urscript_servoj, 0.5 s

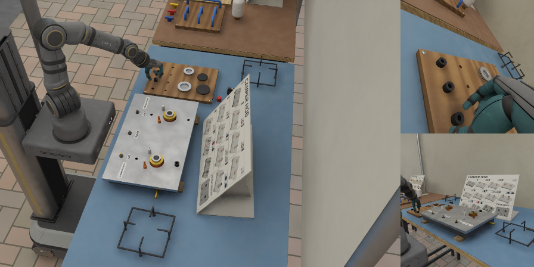R joints 40 -9 88 129 -1 16 17, 326 302 20, 0 -1 -100, 82 58 -1, 19, tips 13 18 104, 13 61 105, 5 37 62. Torso joints 461. Base. Camera 713 -1008 1229, -9 65 -76, 98 17 3
servoj([0.6939, -0.1641, 1.5328, 2.2512, -0.0156, 0.2767, 0.2897])
rq_move(196)
set_thumb([0.013, 0.018, 0.104])
set_index([0.013, 0.061, 0.105])
set_middle([0.005, 0.037, 0.062])
set_torso([0.461])
set_base([0.000, 0.000, 0.0000])

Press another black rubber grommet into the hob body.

servoj([0.7924, -0.1604, 1.6282, 2.2571, -0.0208, 0.2510, 0.2916])
set_thumb([0.013, 0.017, 0.104])
set_middle([0.005, 0.037, 0.061])
